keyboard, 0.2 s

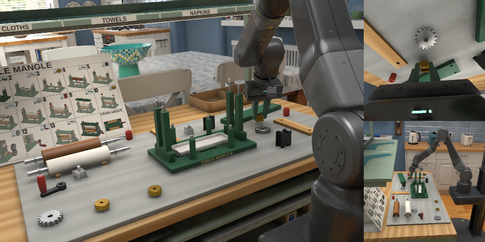R 231 355 1063, -4 95 32, -99 0 -11, 23. Base. Camera 1184, -2 32 95, 100 7 0

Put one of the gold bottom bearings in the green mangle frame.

> a1 r31 s1 q1 x8
